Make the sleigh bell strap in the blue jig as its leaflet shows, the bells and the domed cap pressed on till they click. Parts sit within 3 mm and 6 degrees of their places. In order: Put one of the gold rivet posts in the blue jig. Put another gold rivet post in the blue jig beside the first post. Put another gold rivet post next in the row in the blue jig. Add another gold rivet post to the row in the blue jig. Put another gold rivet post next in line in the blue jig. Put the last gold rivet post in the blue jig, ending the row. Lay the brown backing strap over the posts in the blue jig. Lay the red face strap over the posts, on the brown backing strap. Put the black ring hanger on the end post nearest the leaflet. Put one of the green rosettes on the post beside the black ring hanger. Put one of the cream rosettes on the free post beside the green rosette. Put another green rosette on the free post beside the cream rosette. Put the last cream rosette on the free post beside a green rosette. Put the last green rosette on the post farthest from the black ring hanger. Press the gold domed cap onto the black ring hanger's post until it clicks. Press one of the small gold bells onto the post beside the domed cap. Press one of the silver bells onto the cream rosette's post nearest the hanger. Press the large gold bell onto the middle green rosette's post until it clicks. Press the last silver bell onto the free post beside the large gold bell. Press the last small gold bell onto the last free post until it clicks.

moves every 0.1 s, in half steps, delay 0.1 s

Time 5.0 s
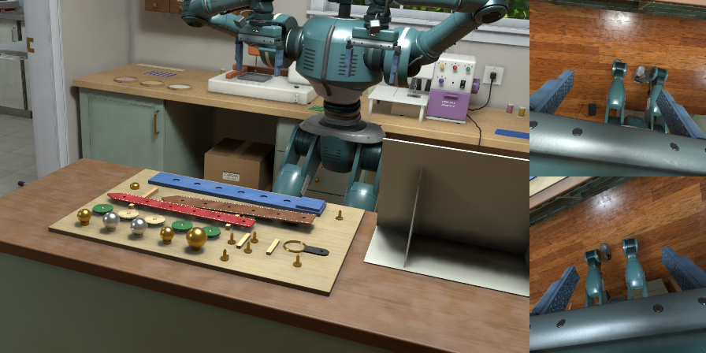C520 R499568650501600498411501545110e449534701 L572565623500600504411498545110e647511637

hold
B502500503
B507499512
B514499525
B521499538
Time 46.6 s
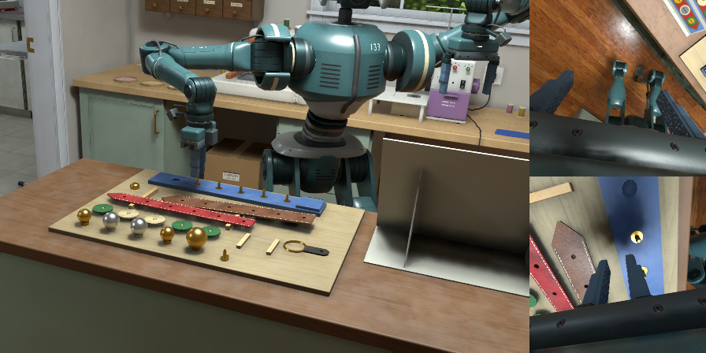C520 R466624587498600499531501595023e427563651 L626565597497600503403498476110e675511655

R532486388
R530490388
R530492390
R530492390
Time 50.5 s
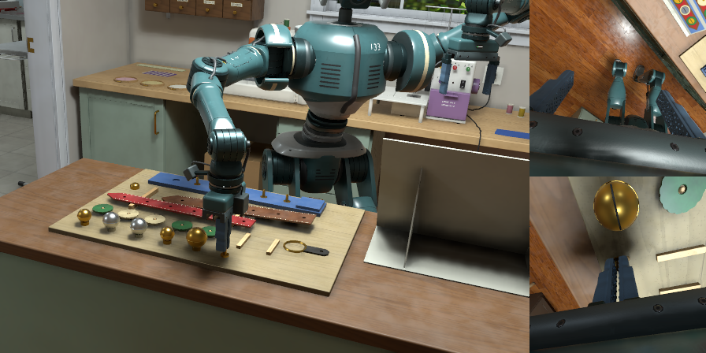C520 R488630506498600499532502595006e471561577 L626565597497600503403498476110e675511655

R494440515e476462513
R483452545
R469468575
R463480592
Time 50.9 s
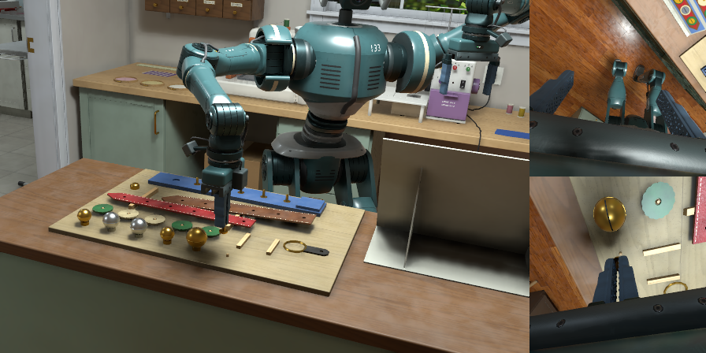C520 R486619512498600499531502595006e464554581 L627565597497600503403498476110e675512655

R459490599
R458494601
R456496602
R456498602
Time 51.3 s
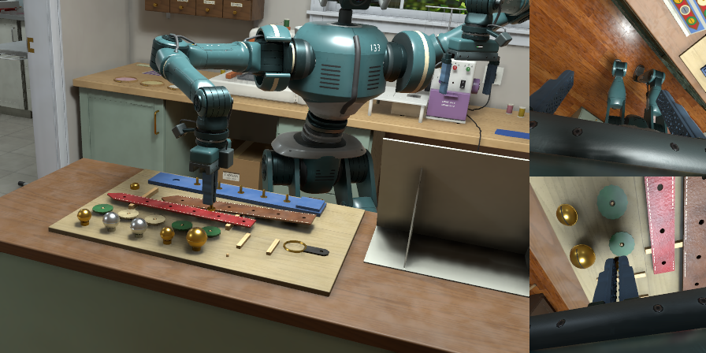C520 R478617532498600498531502595006e445552597 L627565597497600503403498476110e675512655

R456500602
R456502600
R458504601
R458506601
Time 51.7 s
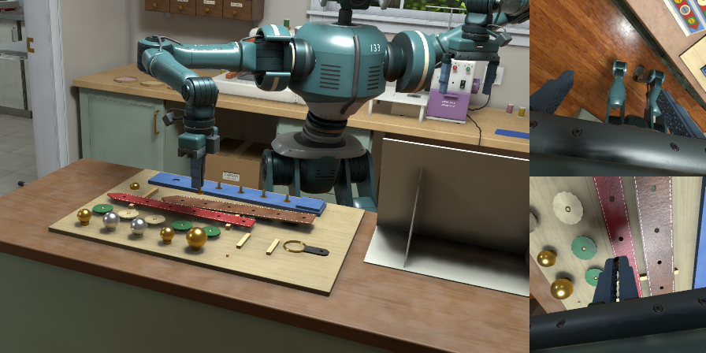C520 R469617553498600498531502595006e433556616 L626565597497600503403498476110e675512655

R458508601
R461508599
R463510600e490530615
R462512604e501536618
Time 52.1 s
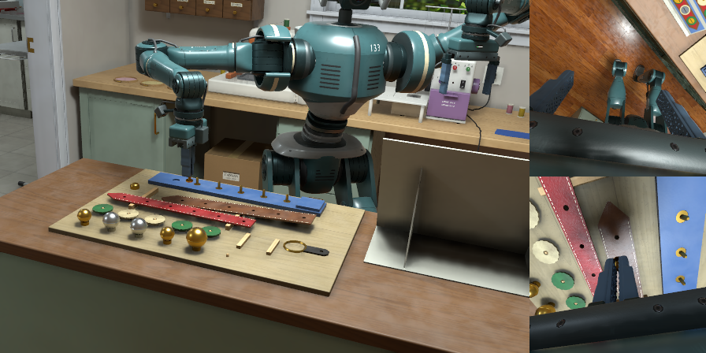C520 R461618574498600499532502595006e427561639 L626565597497600503403498476110e675512655

R460516601e511532620
R459522599e520520616
R462526585e525516605
R468530570
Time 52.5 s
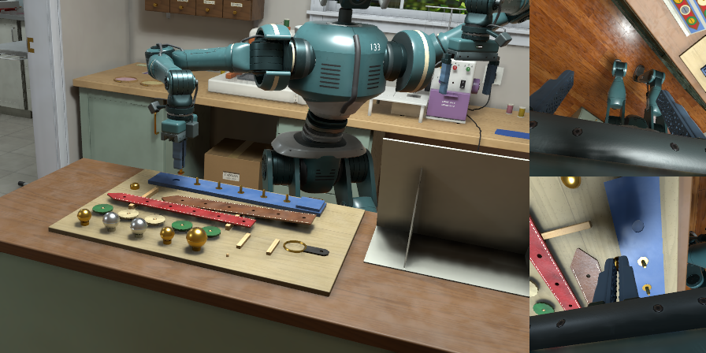C520 R453622595498600499531502595006e429568664 L626565597497600503403498476110e675511655

R478530548
R489526526
R495518511
hold
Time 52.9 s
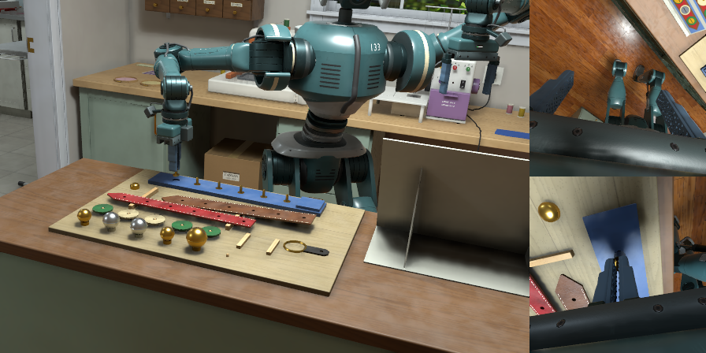C520 R449628604498600499531501595006e433568677 L627565597497600503403498476110e675511655

hold
hold
R500504500
R500510500
R500514500
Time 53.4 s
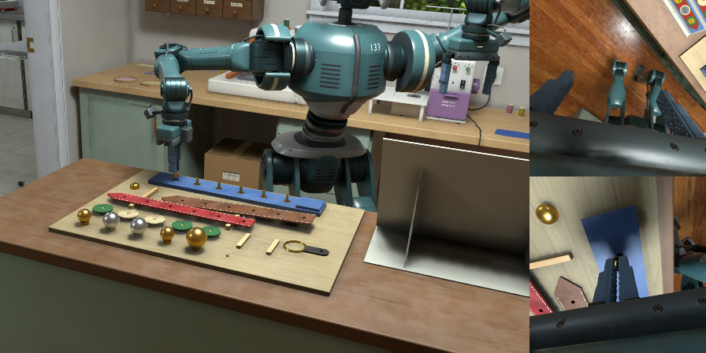C520 R449629604498600499531501595006e433568678 L627565597497600503403498476110e675511655

R500514500
R500512500
R500512500e500504498
Re500506498
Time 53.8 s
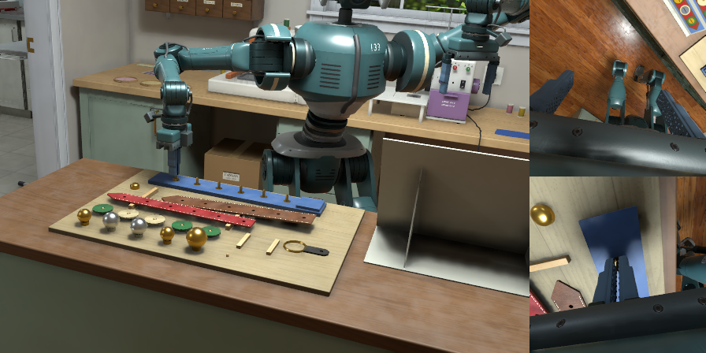C520 R449631604498600499531501595006e433568677 L627565597497600503403498476110e675511655

hold
hold
hold
R500506500500500500514
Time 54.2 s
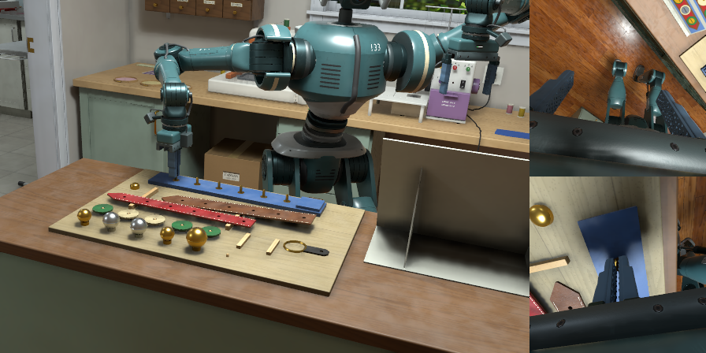C520 R449632604498600499531501595006e433569677 L627565597497600503403498476110e675511655

R500506500500500500512
hold
R500498500
R500496500500500500540
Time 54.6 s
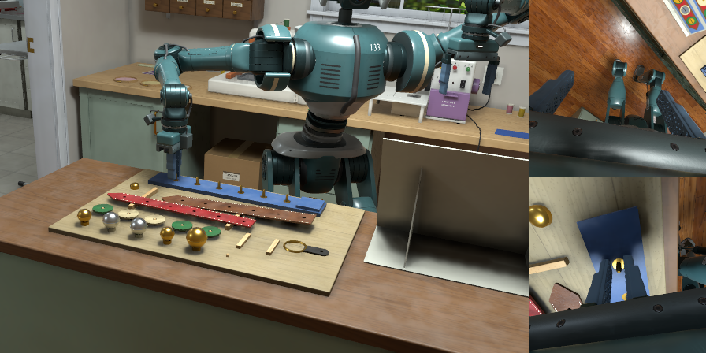C520 R449633604498600499531501595018e433569677 L626565597497600503403498476110e675511655

R500484500500500500540
R503472497500500500539
R524468479
R544472457e481506446
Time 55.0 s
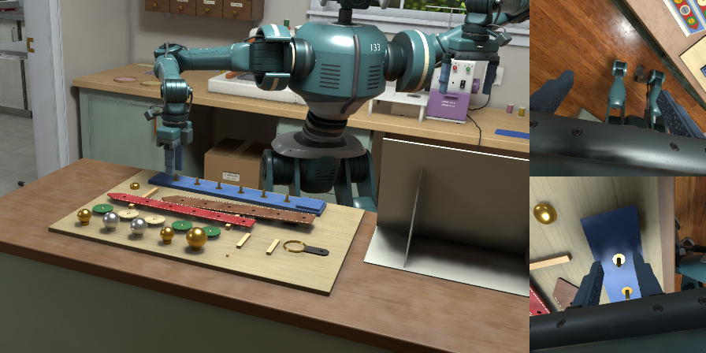C520 R449629604498600499532501595045e433568677 L626565597497600503403498476110e675511655

R563480437499500498500
R574486426499500496500
R579492423
R579498425499500498500
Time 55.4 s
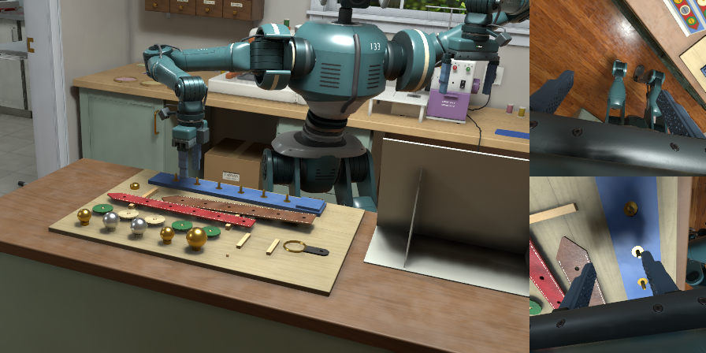C520 R463625590500600499531501595061e428567661 L626565597497600503403498476110e675511655

R579502425497500497500
R580504427499500496500
R578508427499500496500
R573514432
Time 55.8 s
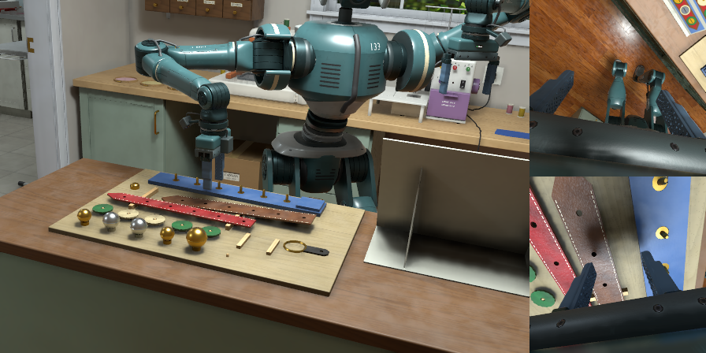C520 R479625575501600499532501595061e428561635 L626565597497600503403498476110e675511655

R562518441497500497500
R548522454
R528522470499500498500
R515520483
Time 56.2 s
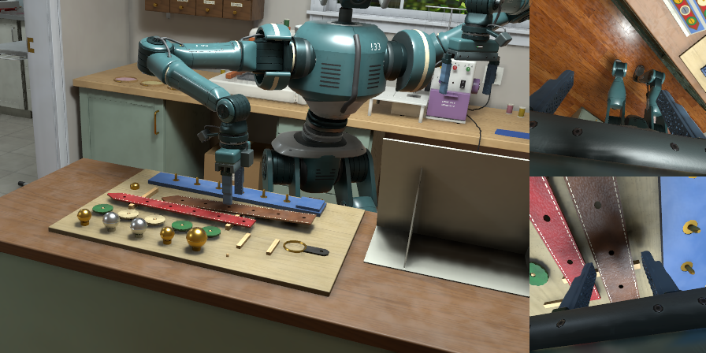C520 R491629563503600498532501595061e434556615 L627565597497600503403498476110e675511655

hold
R500504498
hold
hold
R500504500
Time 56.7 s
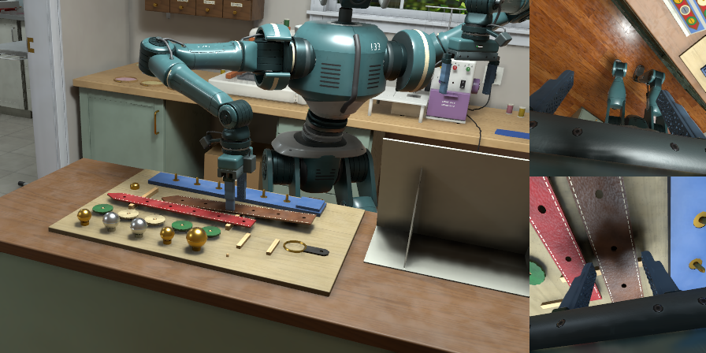C520 R492631562503600497532501595061e435556611 L627565597497600503403498476110e675511655

R500508502
R500510502
R500510502
R500510500500498500500
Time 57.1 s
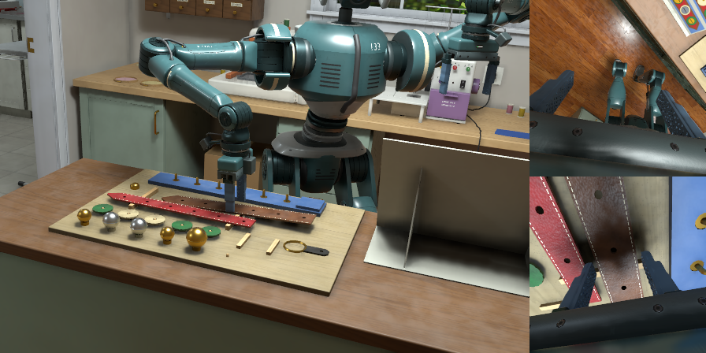C520 R492632562503600497532502595061e435556611 L627565597497600503403498476110e675511655

R500508500
hold
R500502500
hold
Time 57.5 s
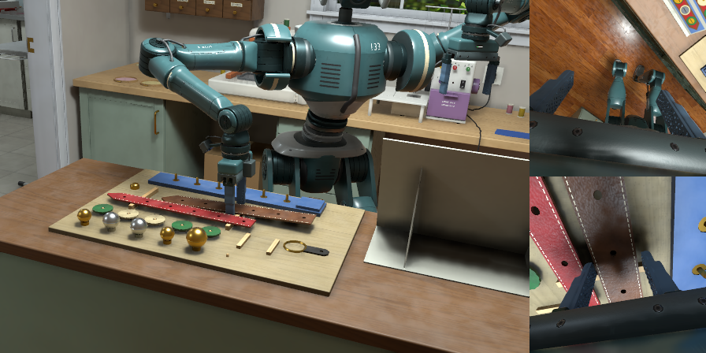C520 R492634562503600497531501595061e435556611 L627565597497600503403498476110e675511655

hold
R500500500500500500460
R500500500500500500460
R500500500500500500460
R500500500500500500490
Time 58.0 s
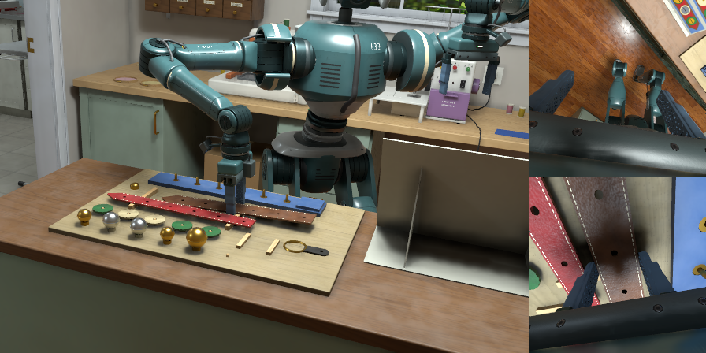C520 R492634562503600497531501595054e436556611 L627565597497600503403498476110e675511655

R500498500500500500490
R500490500500500500490
R501480502
R497468514
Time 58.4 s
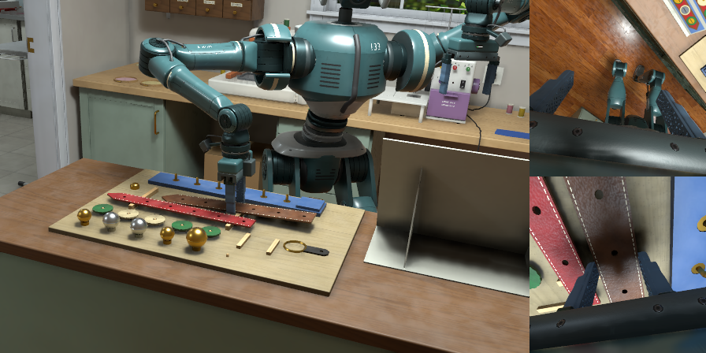C520 R492633562503600497531502595053e435556611 L626565597497600503403498476110e675511655

R490460533
R481462559501502502500
R475470582503502505500
R471482592503500505500e474524588
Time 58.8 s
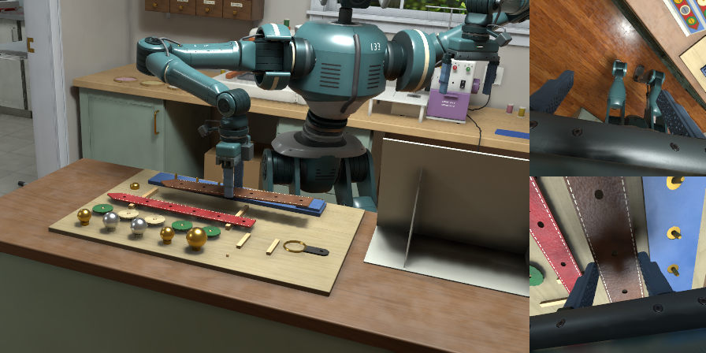C520 R489626571502600498532502595053e432557619 L626565597497600503403498476110e675511655

R469492591503500505500e479530594
R475502582503500505500e485530583
R484508564
R490514541501500502500
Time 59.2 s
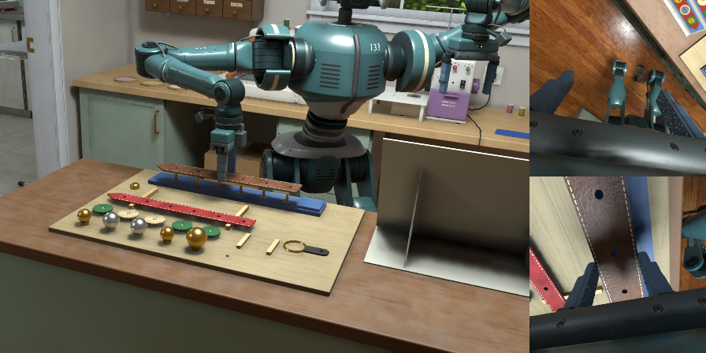C520 R484624589499600499531502595053e427562637 L626565597497600503403498476110e675511655

R495516521
R498510510
hold
R500500500
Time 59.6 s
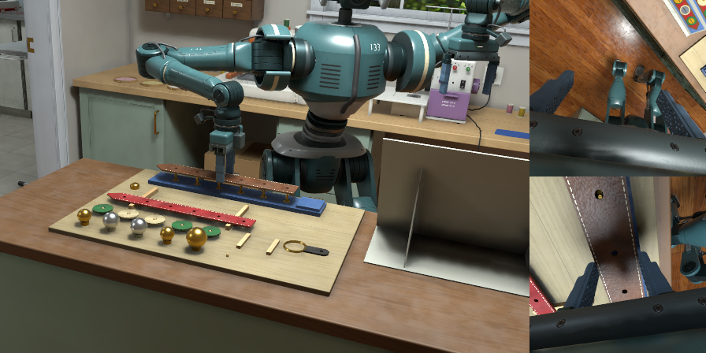C520 R483627593498600499532501595053e427564643 L626565597497600503403498476110e675511655

hold
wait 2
R500506500
R500512498501498502500
R499516498
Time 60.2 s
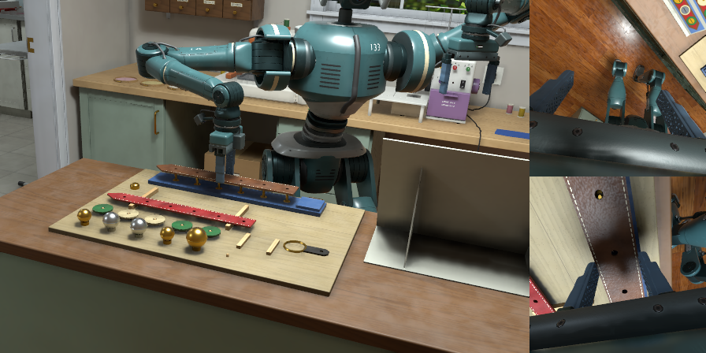C520 R483628593498600499531501595053e427564643 L626565597497600503403498476110e675511655

R499518498500500500500
R500520500
R500520500
R500520500
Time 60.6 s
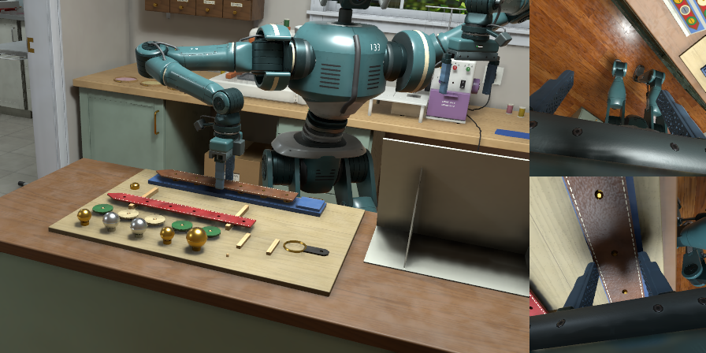C520 R483632593498600499531501595053e427563641 L626565597497600503403498476110e675511655

R500518500
hold
R500504500
hold
hold
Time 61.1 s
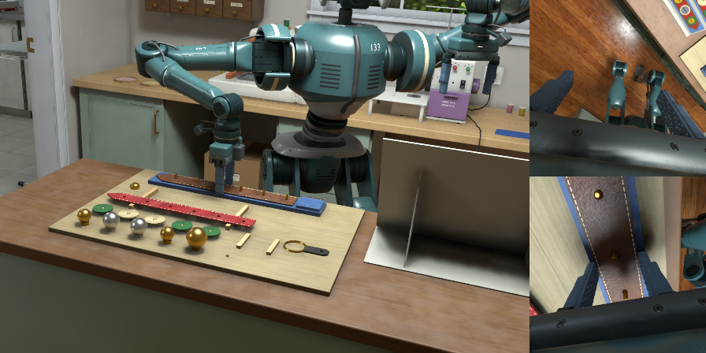C520 R483634593498600499531501595053e427562640 L627565597497600503403498476110e675511655

R500504500500500500514
R500504500500500500512
hold
R501502504
R501498504
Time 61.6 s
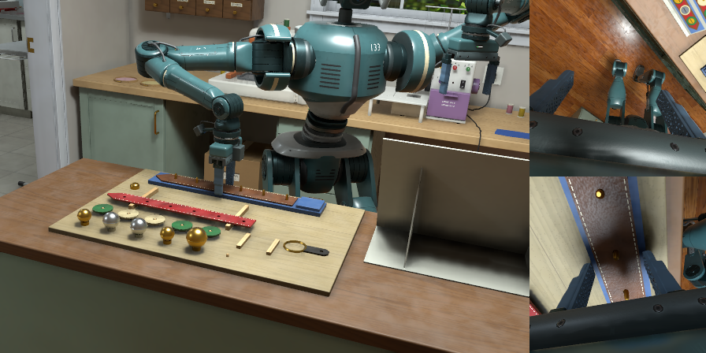C520 R483634592498600499531502595065e427562640 L627565597497600503403498476110e675511655

R500488502
R500476500500500500489
R500468498
R493466486
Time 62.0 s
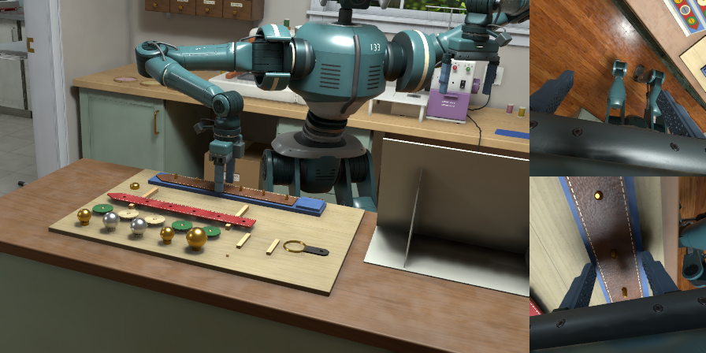C520 R483632593498600499531501595056e427563641 L627565597497600503403498476110e675511655

R480470464
R465478444
R456488429
R451496422
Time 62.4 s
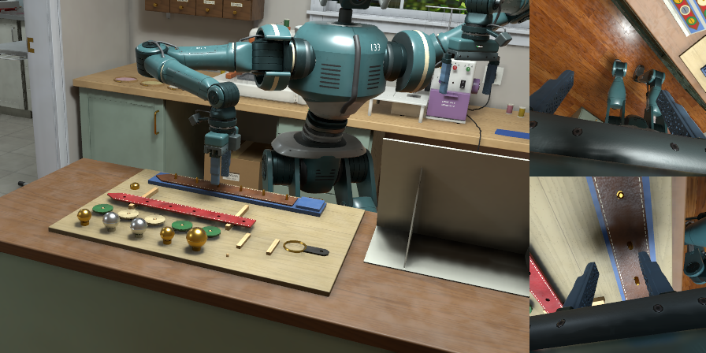C520 R479626586498600499531501595054e427562640 L627565597497600503403498476110e675511655

R450502419
R450508419
R451512422
R456514429
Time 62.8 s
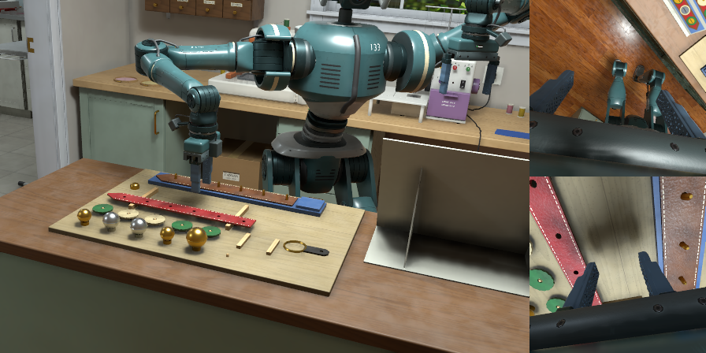C520 R469626570498600500531501595054e428560632 L626565597497600503403498476110e675511655

R463516441
R474518456
R484518475
R493514488
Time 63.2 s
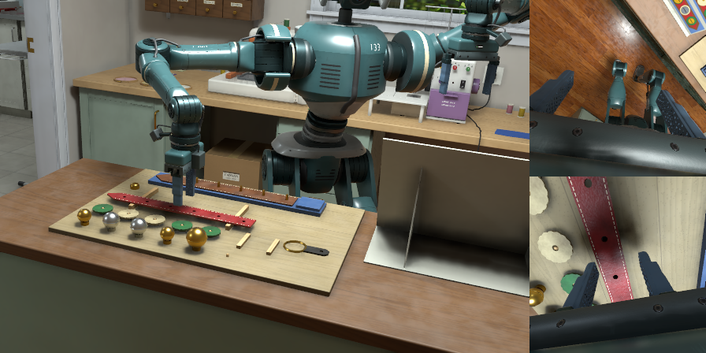C520 R461629557498600500531501595054e430558624 L626565597497600503403498476110e675511655

hold
hold
hold
R498506500498502500500
R498512500
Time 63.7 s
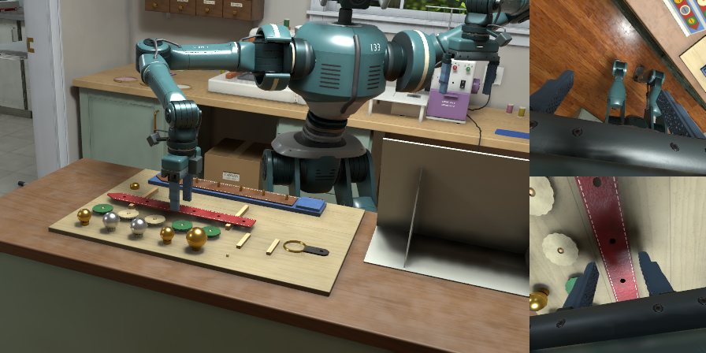C520 R460631556498600500531501595054e430558622 L627565597497600503403498476110e675511655

R500514500
R500512500
hold
R500502500
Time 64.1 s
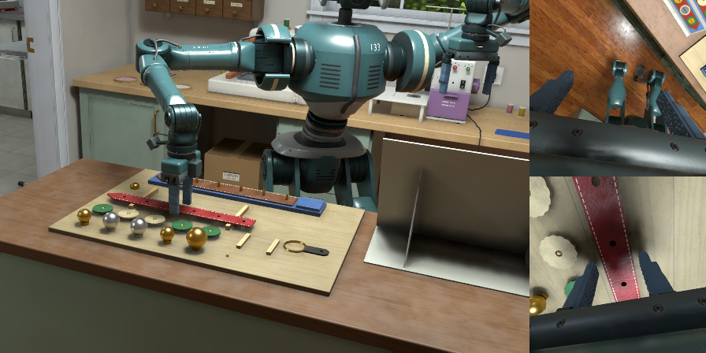C520 R460634556498600499532502595054e431558622 L627565597497600503403498476110e675511655

hold
R502500500500500500460
R500500500500500500460
R500500500500500500460
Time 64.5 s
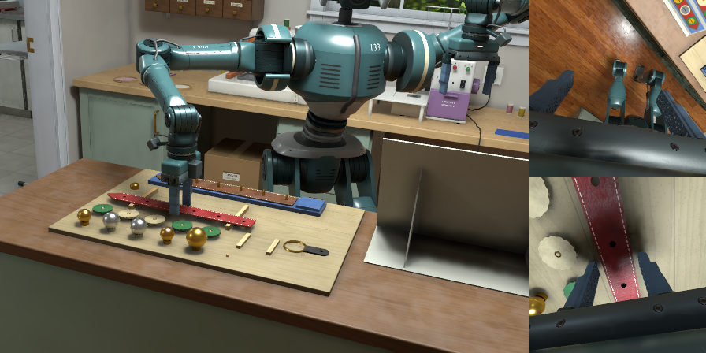C520 R460634556498600499532502595048e431558622 L627565597497600503403498476110e675511655

R500500500500500500460
R500500500500500500490
R500500500500500500490
R500494500500500500490
R500486500
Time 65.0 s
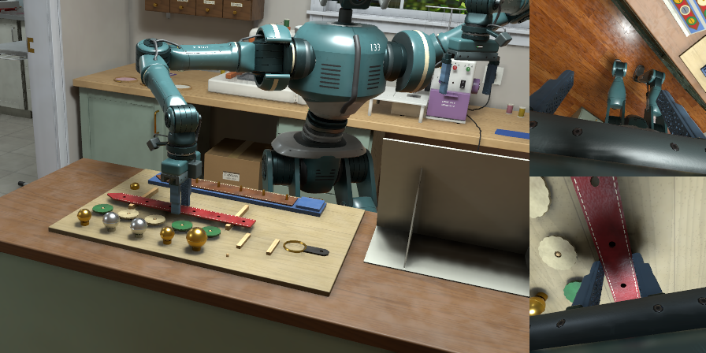C520 R460634556498600499532502595039e431558622 L627565597497600503403498476110e675511655

R506474510
R515466524
R530468545
R546474563
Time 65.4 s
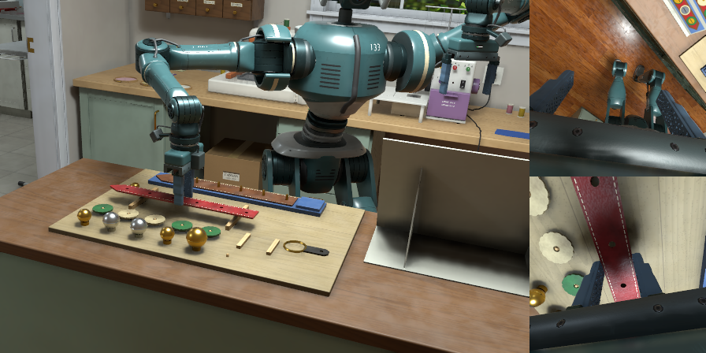C520 R462628559498600499532502595039e430559625 L626565597497600503403498476110e675511655

R555484576
R558490581e492514539
R558496581e495514536
R558498581e497514530
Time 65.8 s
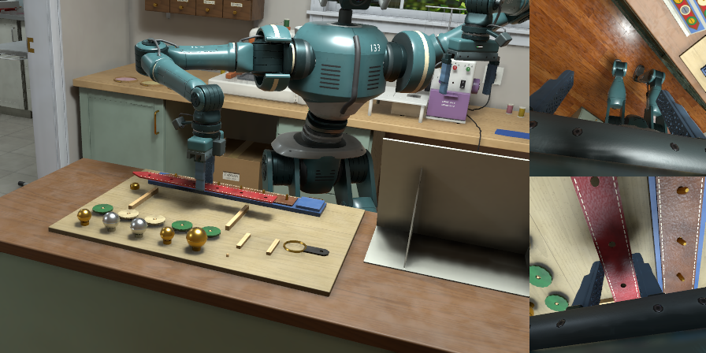C520 R473625575498600498532503595039e428560633 L627565597497600503403498476110e675512655

R554500573
R544506563
R532508545
R520510528
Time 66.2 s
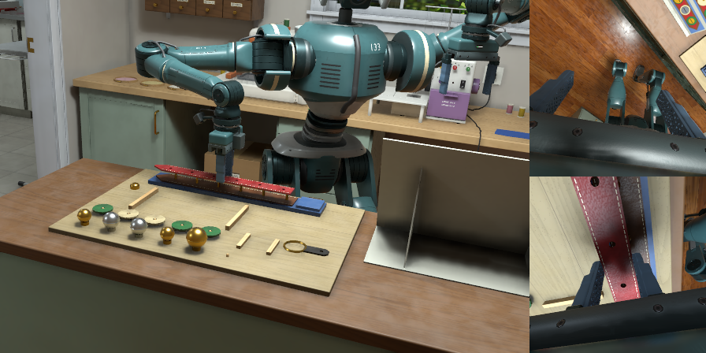C520 R484626589498600498532502595039e427562638 L627565597497600503403498476110e675511655

R511508515
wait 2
R500500500
hold
R500502500
R500508502502498499500
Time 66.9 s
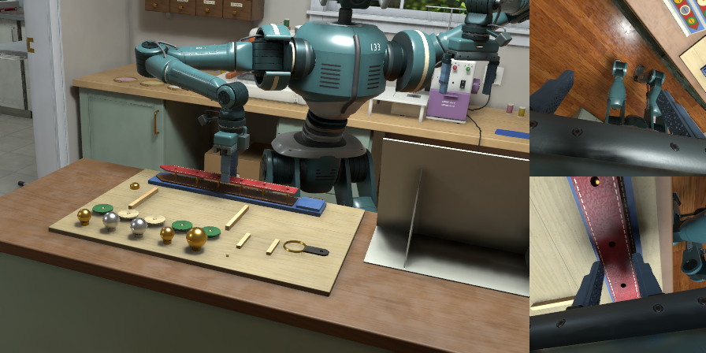C520 R486627592498600499532502595039e427562638 L627565597497600503403498476110e675511655

R500512502
R498516501500500500500
R498516500
R500516500
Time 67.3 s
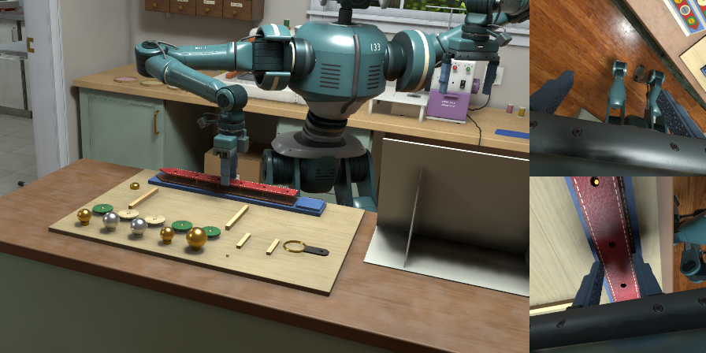C520 R486629592499600500531501595039e427562638 L626565597497600503403498476110e675511655

R500516498
R500516500
R500512502
hold
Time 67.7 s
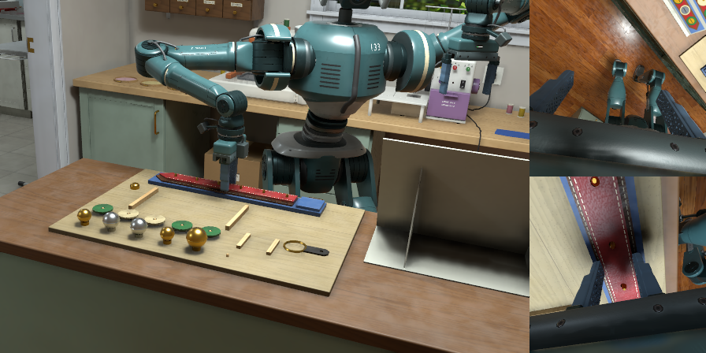C520 R486633592498600499532501595039e427561637 L627565597497600503403498476110e675511655

R500502500
hold
hold
R500504500502500500514
R500504500502500500512
